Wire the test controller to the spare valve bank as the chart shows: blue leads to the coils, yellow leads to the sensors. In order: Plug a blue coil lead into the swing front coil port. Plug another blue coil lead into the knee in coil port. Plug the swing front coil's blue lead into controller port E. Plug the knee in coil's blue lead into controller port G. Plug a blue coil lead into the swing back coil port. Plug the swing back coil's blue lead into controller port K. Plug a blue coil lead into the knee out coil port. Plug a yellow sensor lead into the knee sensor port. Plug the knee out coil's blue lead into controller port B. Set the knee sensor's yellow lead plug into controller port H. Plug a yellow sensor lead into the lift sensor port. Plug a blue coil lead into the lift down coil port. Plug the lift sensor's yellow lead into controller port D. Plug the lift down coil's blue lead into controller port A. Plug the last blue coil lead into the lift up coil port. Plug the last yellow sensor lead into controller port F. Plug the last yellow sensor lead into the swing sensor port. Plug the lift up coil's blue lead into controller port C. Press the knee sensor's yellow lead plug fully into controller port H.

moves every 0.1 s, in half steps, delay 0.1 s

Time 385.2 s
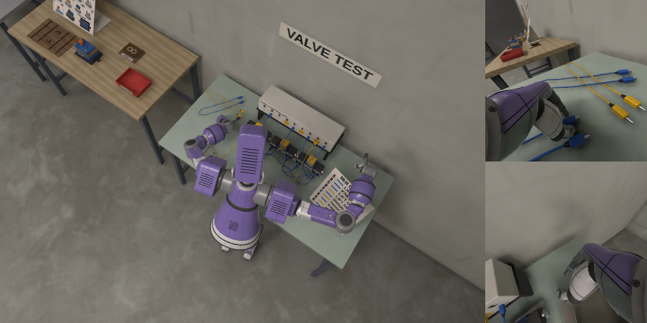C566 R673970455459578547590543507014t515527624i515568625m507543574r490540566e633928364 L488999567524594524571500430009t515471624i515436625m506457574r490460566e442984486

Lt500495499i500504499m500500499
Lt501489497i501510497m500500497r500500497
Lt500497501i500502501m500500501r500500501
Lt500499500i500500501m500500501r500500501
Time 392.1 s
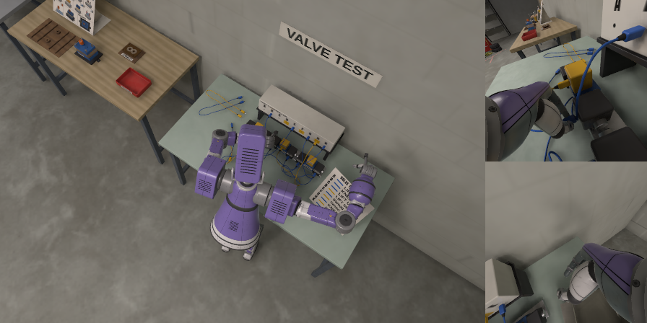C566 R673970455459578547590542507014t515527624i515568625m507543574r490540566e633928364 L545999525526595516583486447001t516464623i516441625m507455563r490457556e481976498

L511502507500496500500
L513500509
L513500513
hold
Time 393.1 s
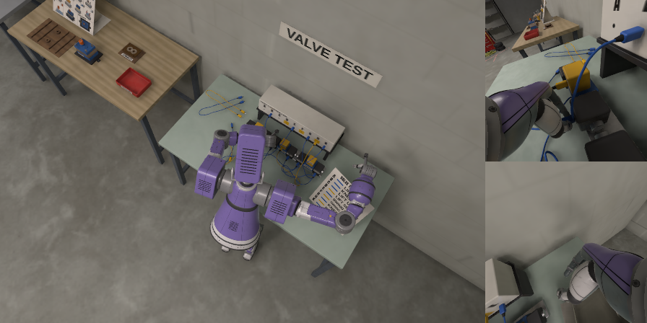C566 R673970455459578547590542507014t515527624i515568625m507543574r490540566e633928364 L546999526526595516585486449000t513462623i516440625m507455563r490457556e483976498

L511498509t508477490
L513500507
L515500506
L513500507
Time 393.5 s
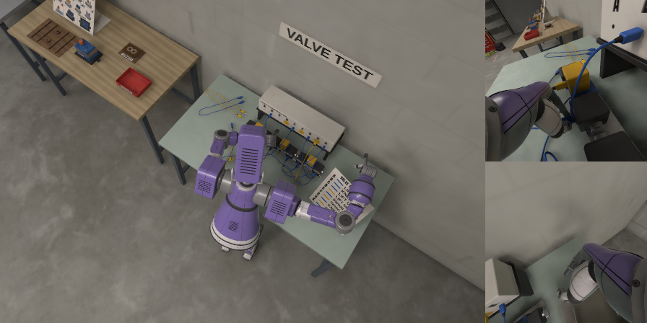C566 R673970455459578547590542507014t515527624i515568625m507543574r490540566e633928364 L546999526525595516585486449000t512462623i516439625m507455563r490457556e483976498

L511500509t506476489i505528487
L509500511
hold
L511500509
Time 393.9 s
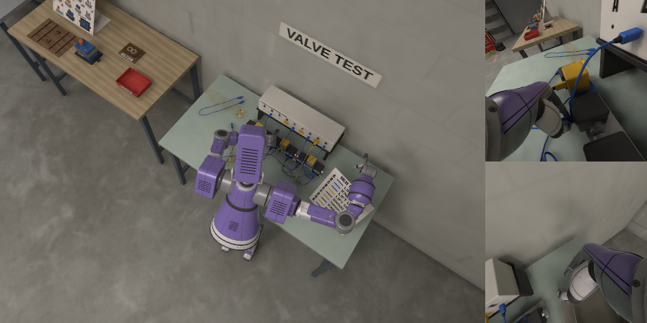C566 R673970455459578547590542507014t515527624i515568625m507543574r490540566e633928364 L546999527525595516585486449000t511461623i515439625m507455563r490457556e483976498

L515500506
hold
L513500507
hold
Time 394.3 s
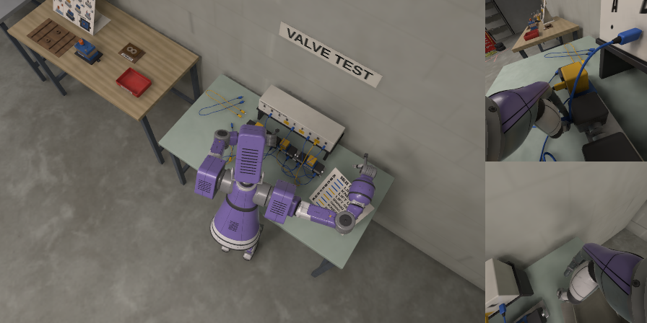C566 R673970455459578547590542507014t515527624i515568625m507543574r490540566e633928364 L546999527525595516585486449000t510461622i515439625m507455563r490457556e484975498

hold
L508500501
L506500497t508482493i504522491
L504500498t502494498i501508498
L504502498t499500500i500499500
L502504496502500498500t499501500i500499500
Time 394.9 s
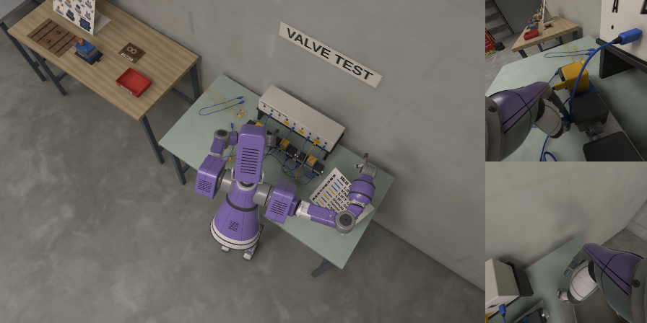C566 R673970456459578547590542507014t515527624i515568625m507543574r490540566e633928364 L546999527526595517585486449000t510461622i515437626m507455563r490457556e483976498

L497504492t500502500i500499500
L491504491500498500500t500503500
L491504491t501508500i500496499m500500502r500501502
L493502495500498500500t503509501r500501505
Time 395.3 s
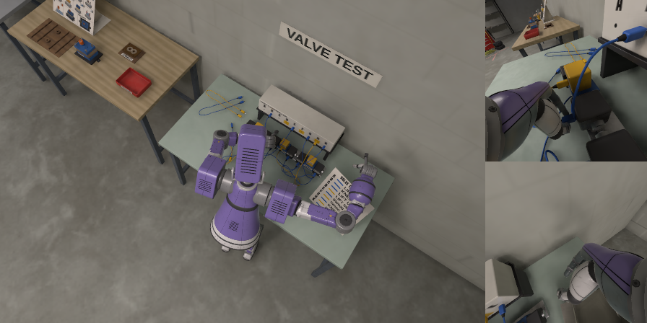C566 R673970455459578547590543507014t515527624i515568625m507543574r490540566e633928364 L546999525526595517585486449003t510464622i515435626m507455563r490457556e482977497

Lt504508502i500497500m500501507r500501505
Li500500501m500500506r500501506
Lt502503501i500501500m500500506r500501505
Lr500501504
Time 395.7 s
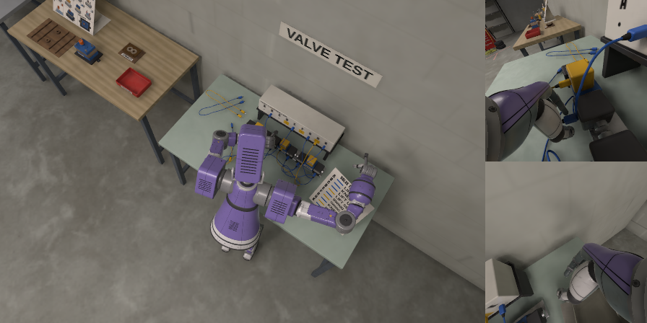C566 R673970456459578547590543507014t515527624i515568625m507543574r490540566e633928364 L545999525526595518585486450014t513473624i515431626m507456569r490459563e481977497

Lt501501500
Lt501497500i500503500m500501503r500500501
Lt501495500i500504500r500500501
Li500504500
Lt500496500i500504500
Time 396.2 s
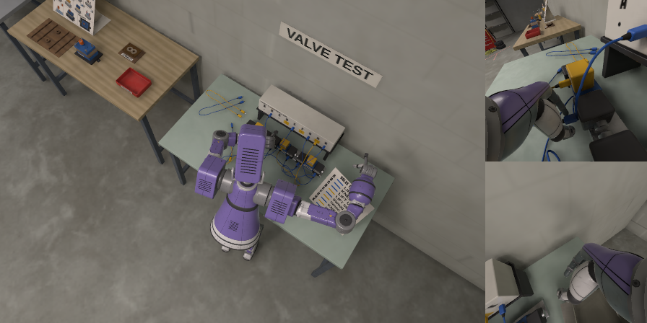C566 R673970456459578547590543507014t515527624i515568625m507543574r490540566e633928364 L545999525526595518585486450010t515471624i515434625m507457573r490460566e481977497

Lt500496500i500504500
Lt500496500i500505500
Lt500496500i500499500
Lt500496500
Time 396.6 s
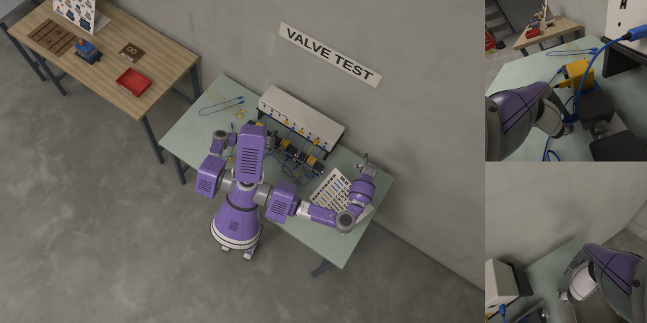C566 R673970456459578547590543507014t515527624i515568625m507543574r490540566e633928364 L545999525526595518585486450004t515466624i515438626m507457574r490460566e481977497

Lt500498500
L502500502t501491497i502513497m500500499r500500499
L503500506t502481492i504524492m500500497r500500497
L505500508t503473487i505531486
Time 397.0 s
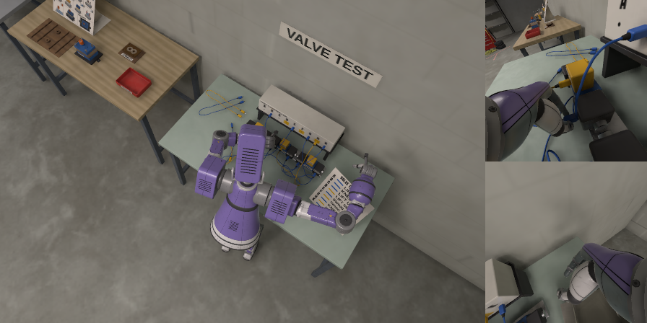C566 R673970455459578547590543507014t515527624i515568625m507543574r490540566e633928364 L545999525526595518585486450001t515463624i515437625m507457574r490460566e481977497

L509500507i505529487m500500497r500500497
L511500509t505474488m500500497r500500497
L511498511i505530486m500500497
L513498511m500500497r500500497
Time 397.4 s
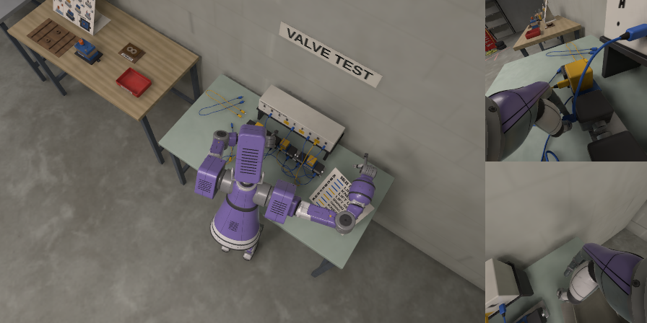C566 R673970455459578547590542507014t515527624i515568625m507543574r490540566e633928364 L545999525526595517586486450000t513461623i516439626m507457570r490460562e482977497

L513500513e510490503
Lt508476489m500500497r500499497
hold
Lt511476489m500500497r500499498
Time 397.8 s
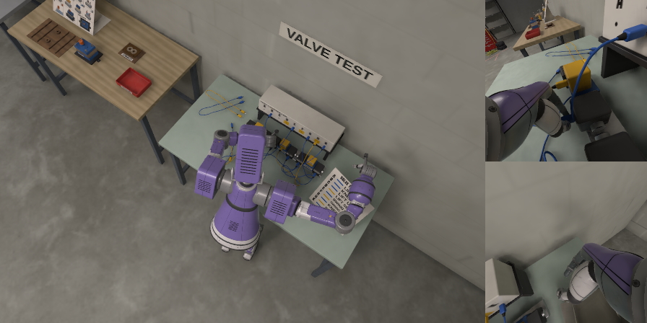C566 R673970455459578547590542507014t515527624i515568625m507543574r490540566e633928364 L546999526525595517586486450000t510460623i515438626m507456567r490459559e483976497

hold
L509498507t511477490i506529487m500499498r500499498
L506498503t511478491i505528488
L502500500t511479491i505527489r500499499
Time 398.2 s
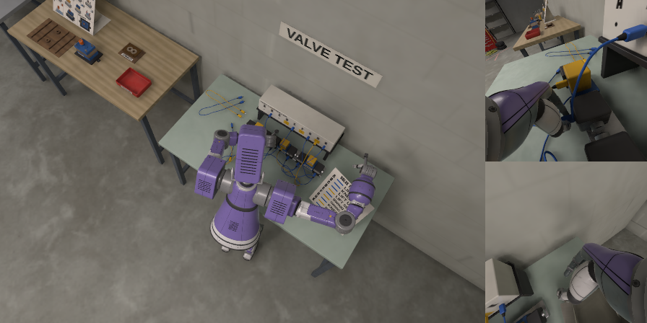C566 R673970455459578547590542507014t515527624i515568625m507543574r490540566e633928364 L546999526525595517586486450000t511460623i515438626m507456564r490458556e483976497

L497500494t510480491i505526489
L493500493t509480492
L491500487t507480492i504524490
L486500481t506480492
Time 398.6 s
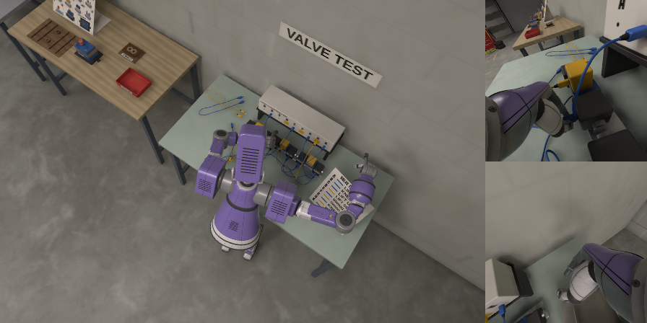C566 R673970456459578547590543507014t515527624i515568625m507543574r490540566e633928364 L545999525527595518585485450000t515462624i516440625m507456563r490457556e482976497

L483500474t504479491
L480498466
L484496465
L488498465
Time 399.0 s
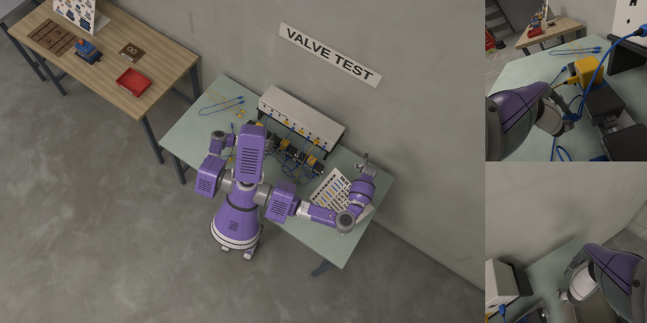C566 R673970455459578547590543507014t515527624i515568625m507543574r490540566e633928364 L542999519526595518585486450000t517462624i522440626m507456563r490457556e478978497

L492498467
L493496471t505480492i498524489e498502498
L496498482e500498502
Lt507480492
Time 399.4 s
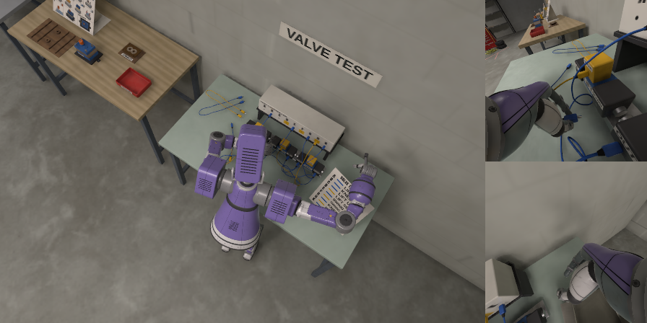C566 R673970455459578547590543507014t515527624i515568625m507543574r490540566e633928364 L540999513526595518585486450000t516462624i521440626m507456563r490457556e477979496

hold
hold
hold
hold
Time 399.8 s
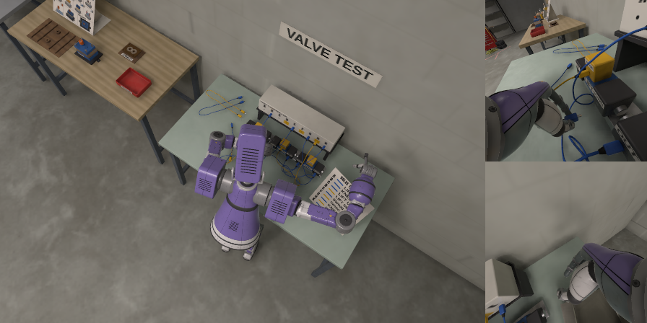C566 R673970456459578547590543507014t515527624i515568625m507543574r490540566e633928364 L540999512526595518585486450000t518463624i521440626m507456563r490457556e477979497

hold
L503502506
L505502514502498500500
L508504523
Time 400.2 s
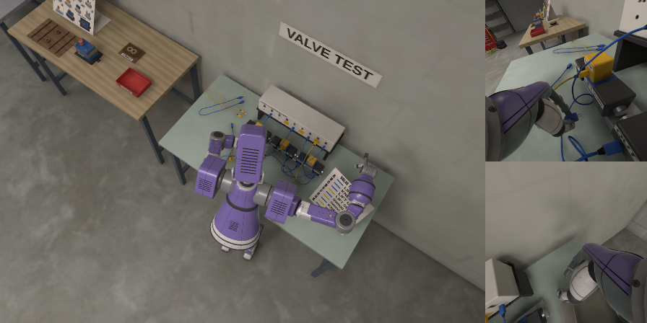C566 R673970455459578547590543507014t515527624i515568625m507543574r490540566e633928364 L541999513526595518585486450000t519463624i521440626m507456563r490457556e477979497

L509504529502498498500
L507504531502498498500
L507502527504498498500
L504500520
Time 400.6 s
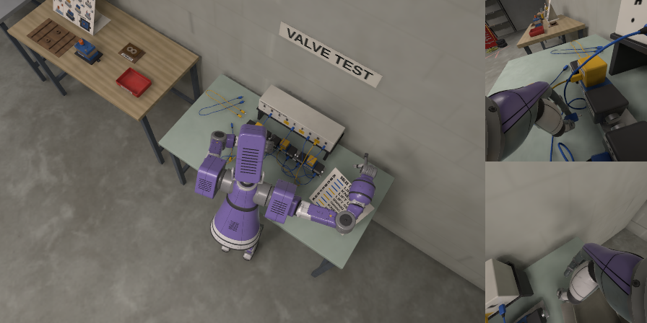C566 R673970456459578547590543507014t515527624i515568625m507543574r490540566e633928364 L542999519527594519586486451000t519463624i521440626m507456563r490457556e478978497

L503500512t506479491
L503500506
L502500502
hold
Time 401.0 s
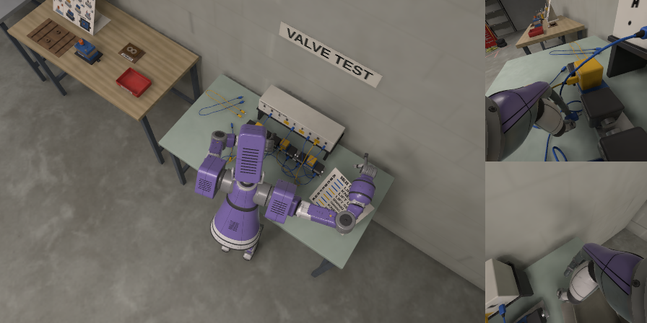C566 R673970456459578547590543507014t515527624i515568625m507543574r490540566e633928364 L543999521527594520586486451000t521463624i521440626m507456563r490457556e479978497

hold
hold
L500500502491506507500
L502498504483512512500
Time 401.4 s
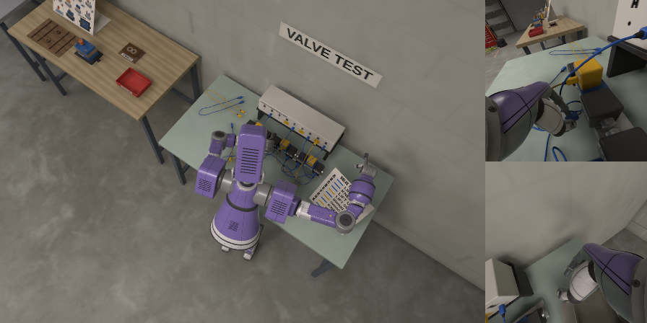C566 R673970455459578547590543507014t515527624i515568625m507543574r490540566e633928364 L543999521527594520586486451000t522463624i521440626m507456563r490457556e479978497

L502498504483510510500t501479492
L500500504490506505500
L503500506496502502500
L505498508
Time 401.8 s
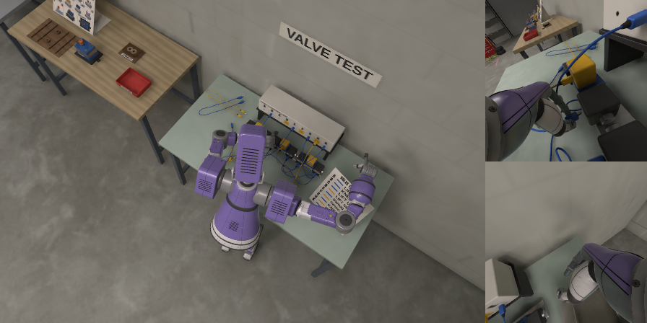C566 R673970456459578547590543507014t515527624i515568625m507543574r490540566e633928364 L543999522522597509584486447000t521463624i520440626m507456563r490457556e481976497

L507498507
L505498506
L504500504
L502500504e504492502
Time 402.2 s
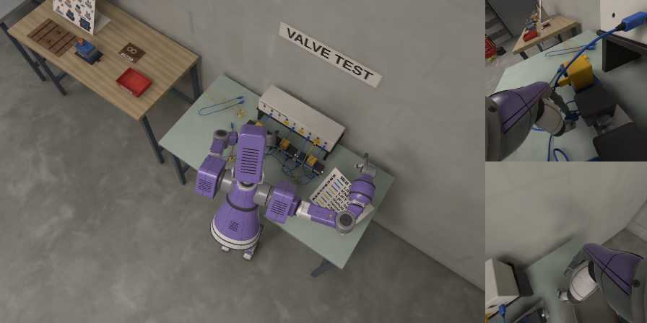C566 R673970455459578547590543507014t515527624i515568625m507543574r490540566e633928364 L544999523522597509584486447001t520464624i520441626m507456563r490457556e482976498

L502500504
hold
Lt504478491
hold
